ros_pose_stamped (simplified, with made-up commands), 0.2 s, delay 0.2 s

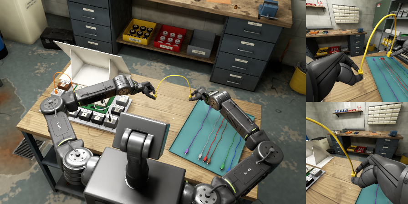R 634 -79 260, 0 67 -74, 100 0 -1, 1, tips 13 29 104, 13 50 105, 6 37 55, -8 35 49, -19 35 44. L 583 94 260, 0 -66 -75, -100 0 0, 1, tips 14 -30 104, 14 -49 105, 5 -38 53, -8 -36 47, -18 -35 43. Base. Camera -293 -117 1214, 65 16 -74, 29 -96 5
right_pose: {position: {x: 0.6340, y: -0.0794, z: 0.2604}, orientation: {x: -0.661, y: -0.659, z: -0.251, w: 0.254}}
right_gripper: {position: 0.0015}
right_thumb: {thumb_x: 0.0129, thumb_y: 0.0293, thumb_z: 0.1038}
right_index: {index_x: 0.0134, index_y: 0.0496, index_z: 0.1050}
right_middle: {middle_x: 0.0059, middle_y: 0.0371, middle_z: 0.0547}
right_ring: {ring_x: -0.0085, ring_y: 0.0350, ring_z: 0.0488}
right_little: {little_x: -0.0185, little_y: 0.0347, little_z: 0.0438}
left_pose: {position: {x: 0.5834, y: 0.0938, z: 0.2604}, orientation: {x: 0.661, y: -0.661, z: 0.252, w: 0.250}}
left_gripper: {position: 0.0008}
left_thumb: {thumb_x: 0.0137, thumb_y: -0.0302, thumb_z: 0.1039}
left_index: {index_x: 0.0140, index_y: -0.0492, index_z: 0.1051}
left_middle: {middle_x: 0.0052, middle_y: -0.0380, middle_z: 0.0530}
left_ring: {ring_x: -0.0081, ring_y: -0.0358, ring_z: 0.0469}
left_little: {little_x: -0.0183, little_y: -0.0353, little_z: 0.0431}
base: {forward: 0.0000, left: 0.0000, turn_left: 0.000}

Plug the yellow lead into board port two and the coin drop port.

right_pose: {position: {x: 0.6338, y: -0.0793, z: 0.2607}, orientation: {x: -0.661, y: -0.659, z: -0.251, w: 0.254}}
right_gripper: {position: 0.0003}
right_thumb: {thumb_x: 0.0137, thumb_y: 0.0347, thumb_z: 0.1021}
right_index: {index_x: 0.0143, index_y: 0.0439, index_z: 0.1032}
right_middle: {middle_x: 0.0058, middle_y: 0.0370, middle_z: 0.0539}
right_ring: {ring_x: -0.0086, ring_y: 0.0350, ring_z: 0.0489}
right_little: {little_x: -0.0178, little_y: 0.0349, little_z: 0.0436}
left_pose: {position: {x: 0.5832, y: 0.0941, z: 0.2606}, orientation: {x: 0.661, y: -0.661, z: 0.253, w: 0.250}}
left_gripper: {position: 0.0000}
left_thumb: {thumb_x: 0.0156, thumb_y: -0.0432, thumb_z: 0.0990}
left_index: {index_x: 0.0160, index_y: -0.0363, index_z: 0.0996}
left_middle: {middle_x: 0.0052, middle_y: -0.0380, middle_z: 0.0529}
left_ring: {ring_x: -0.0082, ring_y: -0.0355, ring_z: 0.0471}
left_little: {little_x: -0.0181, little_y: -0.0353, little_z: 0.0432}
base: {forward: 0.0123, left: 0.1213, turn_left: -0.004}
